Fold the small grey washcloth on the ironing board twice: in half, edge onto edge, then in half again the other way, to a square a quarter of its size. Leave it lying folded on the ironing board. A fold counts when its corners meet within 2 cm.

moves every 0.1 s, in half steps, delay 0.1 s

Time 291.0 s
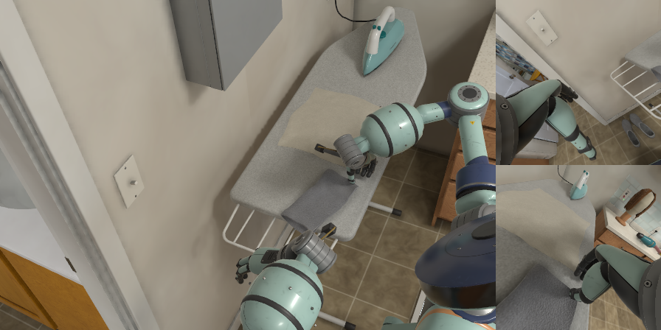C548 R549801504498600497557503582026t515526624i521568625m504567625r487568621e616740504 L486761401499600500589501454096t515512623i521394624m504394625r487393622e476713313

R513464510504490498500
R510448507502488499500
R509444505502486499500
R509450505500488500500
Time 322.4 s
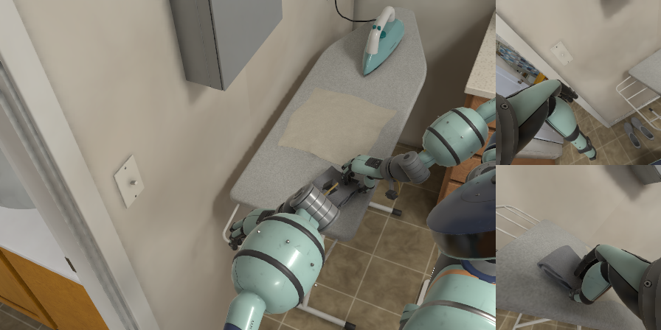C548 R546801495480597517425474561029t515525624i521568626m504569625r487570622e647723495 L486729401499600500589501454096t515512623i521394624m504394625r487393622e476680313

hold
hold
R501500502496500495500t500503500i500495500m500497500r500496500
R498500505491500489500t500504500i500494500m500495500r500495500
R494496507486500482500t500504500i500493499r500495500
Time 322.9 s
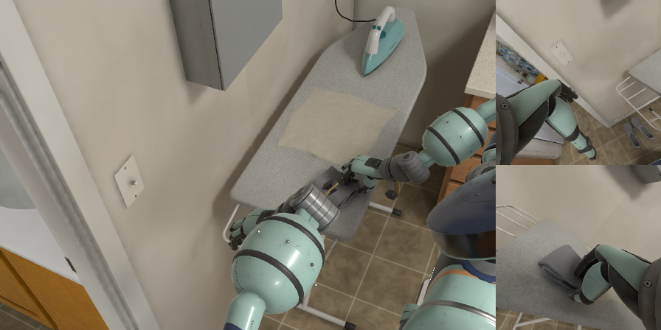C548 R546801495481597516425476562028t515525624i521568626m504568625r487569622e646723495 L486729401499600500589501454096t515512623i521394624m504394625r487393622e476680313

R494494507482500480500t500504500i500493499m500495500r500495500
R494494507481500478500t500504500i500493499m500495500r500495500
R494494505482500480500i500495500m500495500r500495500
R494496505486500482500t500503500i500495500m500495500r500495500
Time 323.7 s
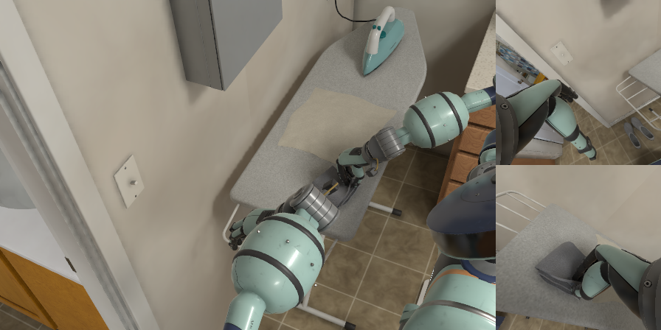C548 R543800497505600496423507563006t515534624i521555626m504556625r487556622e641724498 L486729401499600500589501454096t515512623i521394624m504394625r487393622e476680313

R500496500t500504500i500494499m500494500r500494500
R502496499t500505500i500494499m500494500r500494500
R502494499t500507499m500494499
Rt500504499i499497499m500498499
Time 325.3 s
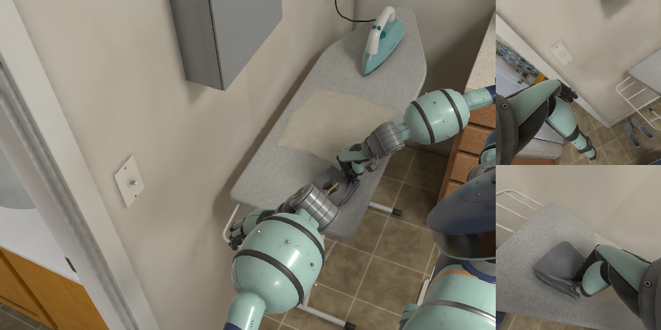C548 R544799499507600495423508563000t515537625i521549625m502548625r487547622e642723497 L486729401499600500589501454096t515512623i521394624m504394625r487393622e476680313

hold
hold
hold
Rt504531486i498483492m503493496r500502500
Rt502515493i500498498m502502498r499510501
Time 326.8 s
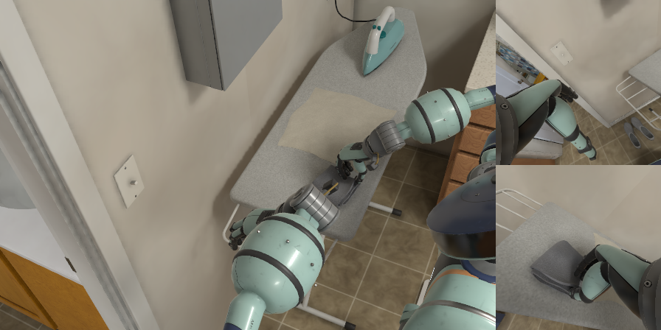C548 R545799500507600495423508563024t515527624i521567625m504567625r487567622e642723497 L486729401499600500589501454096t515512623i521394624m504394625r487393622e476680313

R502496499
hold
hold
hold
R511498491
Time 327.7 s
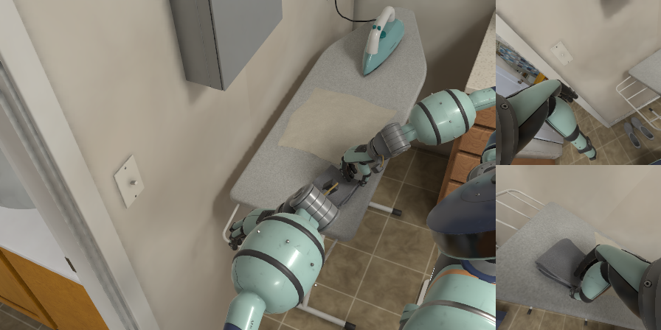C548 R548798497507600495423508563024t515527624i521566625m504567625r487567622e645722496 L486729401499600500589501454096t515512623i521394624m504394625r487393622e476680313

R521500479
R521500479
R521498479
R522492481499502498500e495510502 Le494510505
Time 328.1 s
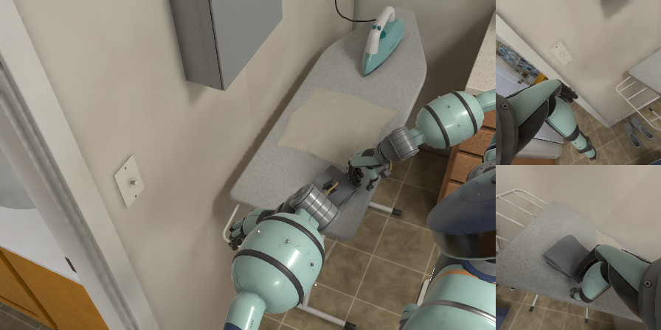C548 R552798493506600495423508563024t515527624i521566625m504567625r487567622e648721494 L486729401499600500589501454096t515512623i521394624m504394625r487393622e476680313

R520484482
R516468486497504499500
R514456492497506499500
R512450503497508499500
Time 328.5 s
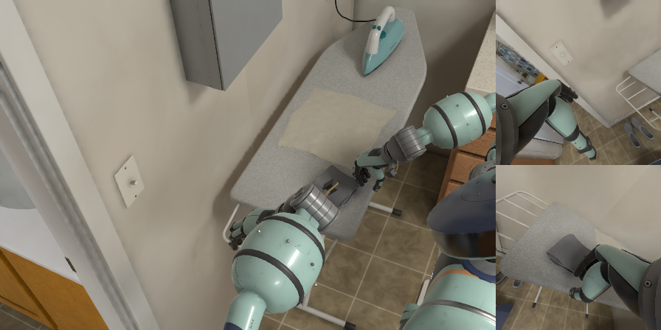C548 R555794490507600494424510565024t515527624i521566625m504567625r487567622e652721492 L486729401499600500589501454096t515512623i521394624m504394625r487393622e476680313

R514452516500510500500
R521454532503516501500
R527452545504524505500
R529448555507528506500
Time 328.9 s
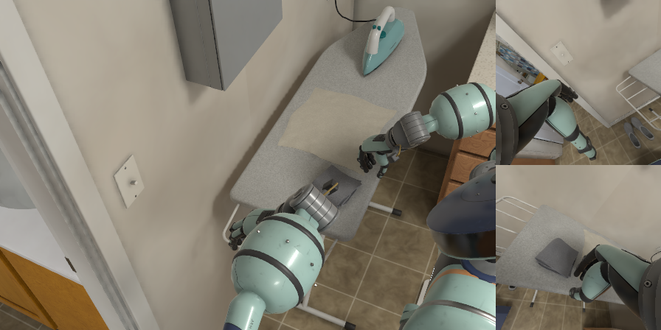C548 R558784494506600494431509572024t515527624i521566625m504567625r487567622e656719489 L486729401499600500589501454096t515512623i521394624m504394625r487393622e476680313

R531446560506528504500
R531446560506526504500e501508502
R530450557506524504500
R524460544506518504500
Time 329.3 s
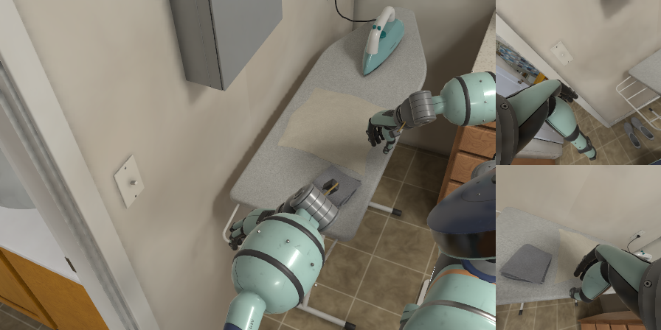C548 R564773507502600498447503585024t515527624i521566625m504567625r487567622e662718484 L486729401499600500589501454096t515512623i521394624m504394625r487393622e476680313

R518474529503512503500
R511486515503506501500
hold
hold
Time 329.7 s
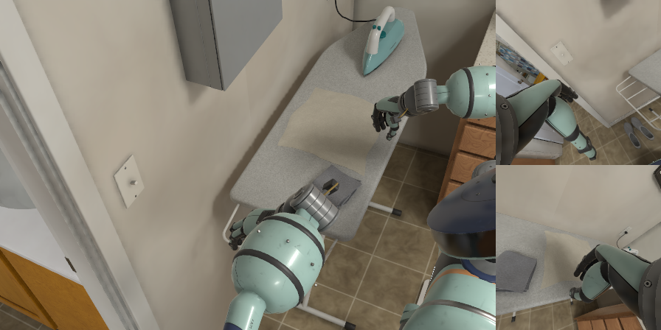C548 R566768513500600500453500588024t515527624i521566625m504567625r487567622e664719482 L486729401499600500589501454096t515512623i521394624m504394625r487393622e476680313

hold
Rt500496500i500503500m500503500r500503500
Rt500493500i500507500m500507500r500507500
Rt500490500i500510500m500510500r500510500
Rt500489500i500511500m500511500r500511500
Rt500488500i500511500m500511500r500511500
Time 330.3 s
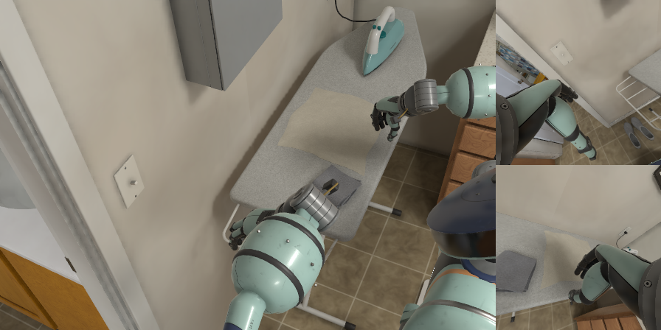C548 R566768513500600500453500588036t515521624i521573625m504573625r487573622e664719482 L486729401499600500589501454096t515512623i521394624m504394625r487393622e476680313

Rt500488500i500511500m500511500r500511500
Rt500490500i500510500m500510500r500510500
hold
hold
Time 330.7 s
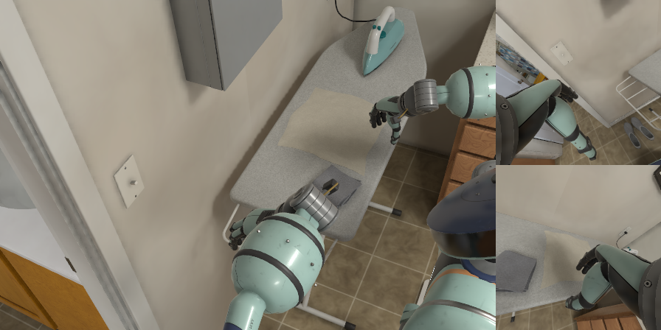C548 R566768513500600500453500588064t515507625i521586626m504587625r487587622e664719482 L486729401499600500589501454096t515512623i521394624m504394625r487393622e476680313

hold
hold
hold
hold
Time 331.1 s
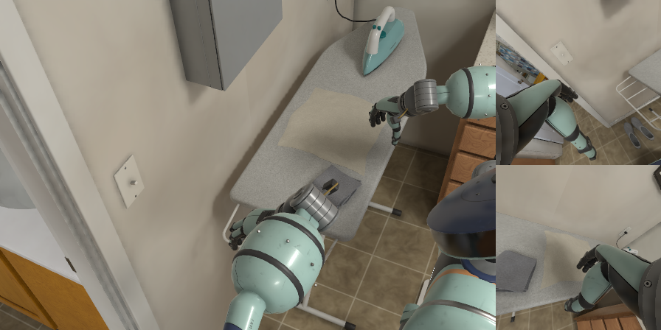C548 R566768513500600500453500588070t515505625i521589625m504590625r487590622e664719482 L486729401499600500589501454096t515512623i521394624m504394625r487393622e476680313

hold
hold
hold
hold
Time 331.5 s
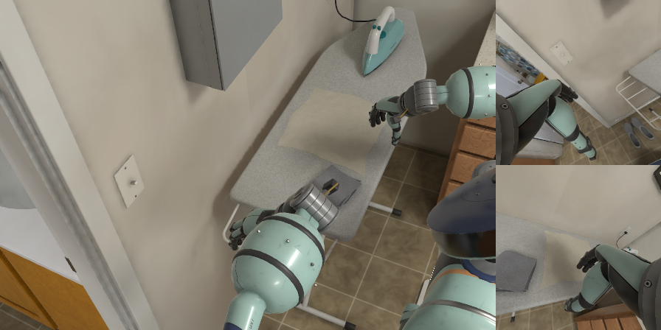C548 R566768513500600500453500588070t515505625i521589625m504590625r487590622e664719482 L486729401499600500589501454096t515512623i521394624m504394625r487393622e476680313

done
